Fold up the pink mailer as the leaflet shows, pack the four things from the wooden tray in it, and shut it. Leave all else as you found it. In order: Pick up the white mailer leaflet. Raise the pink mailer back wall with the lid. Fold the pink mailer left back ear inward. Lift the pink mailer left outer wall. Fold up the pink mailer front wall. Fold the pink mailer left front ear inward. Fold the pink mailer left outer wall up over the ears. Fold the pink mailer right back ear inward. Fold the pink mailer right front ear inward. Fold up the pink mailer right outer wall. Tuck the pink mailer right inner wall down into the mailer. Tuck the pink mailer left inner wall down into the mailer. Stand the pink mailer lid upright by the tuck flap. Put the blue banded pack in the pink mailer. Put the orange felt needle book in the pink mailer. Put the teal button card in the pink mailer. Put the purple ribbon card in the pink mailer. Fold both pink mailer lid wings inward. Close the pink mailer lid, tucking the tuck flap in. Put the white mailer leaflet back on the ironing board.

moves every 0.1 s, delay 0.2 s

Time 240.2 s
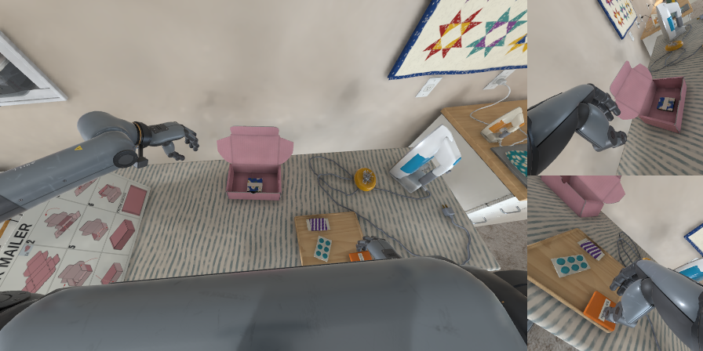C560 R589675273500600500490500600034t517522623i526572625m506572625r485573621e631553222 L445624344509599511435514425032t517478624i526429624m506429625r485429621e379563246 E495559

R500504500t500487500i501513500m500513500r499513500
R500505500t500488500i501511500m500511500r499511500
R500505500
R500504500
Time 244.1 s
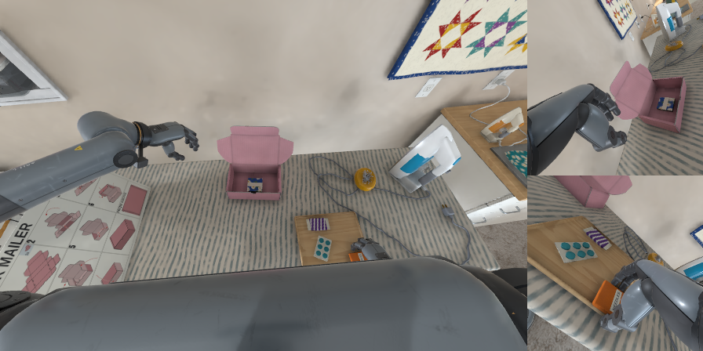C559 R590687273500600501488499599055t516510624i527582625m506580625r485579621e629565217 L445624344509599511435514425032t517478624i526429624m506429625r485429621e379563247 E495559

Rt501511500i500499500m500505500
Rt501517498i500496499m500502499
Rt501517498r500499500
R501502500t501518498i499491499m500495499
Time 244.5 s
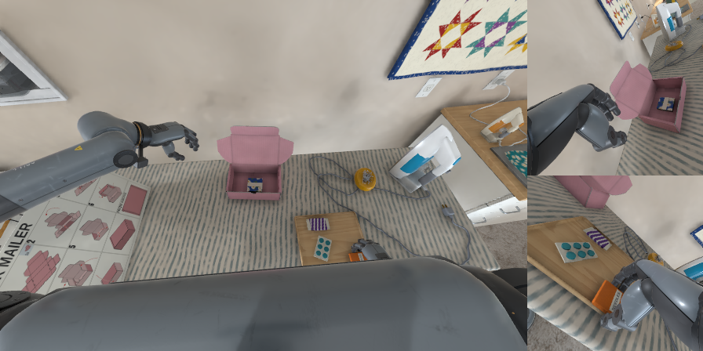C559 R590687272500600501488499599052t517511624i527580625m506580624r485578621e629565217 L445624344509599511435514425032t517478624i526429624m506429625r485429621e379563247 E495559

R501497501i499490499m500495500r500497500
R501491502t501517498
R500485502
R500482500
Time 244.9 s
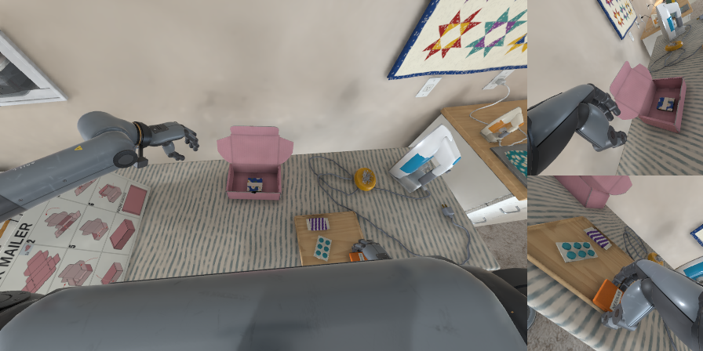C559 R590685272500600500488500599049t517513623i526579624m506579625r485578621e629563218 L445624344509599511435514425032t517478624i526429624m506429625r485429621e379563246 E495559

R500479499
R500479499e506476518
R499487500
hold
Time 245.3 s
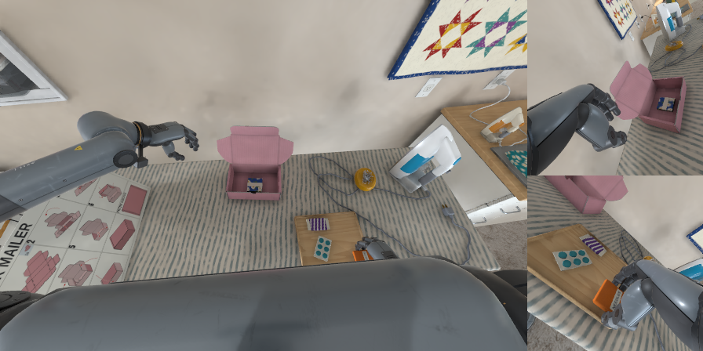C559 R590676272500600500488500599049t517513623i526579624m506579625r485578621e632553223 L445624344509599511435514425032t517478624i526429624m506429625r485429621e379563247 E495559

hold
hold
hold
hold
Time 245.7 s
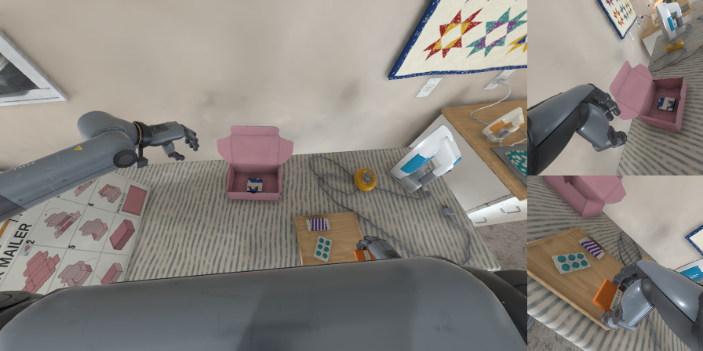C560 R590676272500600500488500599049t517513623i526579624m506579625r485578621e632552224 L445624344509599511435514425032t517478624i526429624m506429625r485429621e379563246 E495559

R500500499
hold
hold
hold
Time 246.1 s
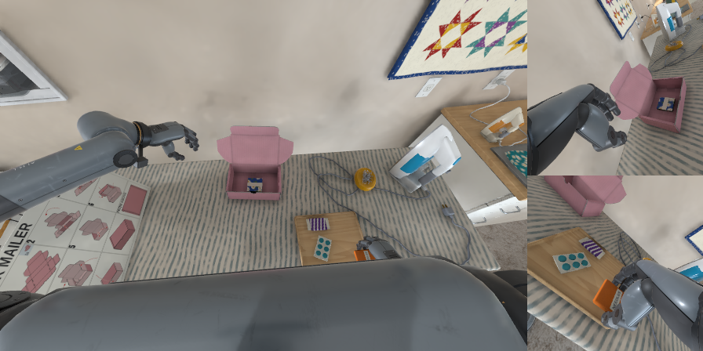C559 R590676272500600500488500599049t517513623i526579624m506579625r485578621e632552224 L445624344509599511435514425032t517478624i526429624m506429625r485429621e379563246 E495559

R483484512
R466470526
R457473533500501500500
R455485536501502500500e499532504
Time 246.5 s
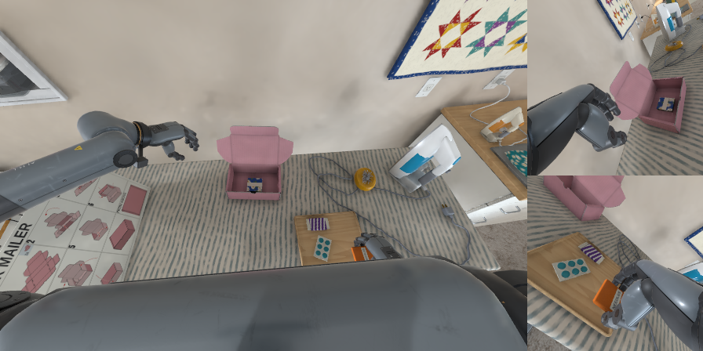C559 R582669278500600500489500599049t517513623i526579624m506579625r485578621e632551227 L445624344509599511435514425032t517478624i526429624m506429625r485429621e378563247 E495559

R453493538501503500500e496549506
R453498538e489561509
R452500538500502500500e483566513
R451500538500502500500e477565521
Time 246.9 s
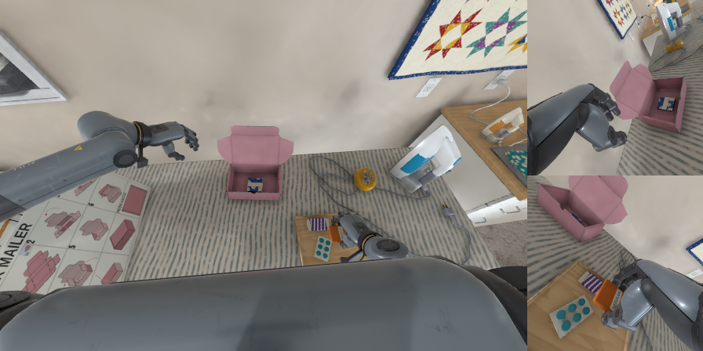C559 R563665294500600500492500600049t517513623i526579624m506579625r485578621e630570229 L445624344509599511435514425032t517478624i526429624m506429625r485429621e379563246 E495559

R450499539500502500500e471560527
R450499540500502500500e466555532
R451499539500503500500e462548535
R451499539e458541537
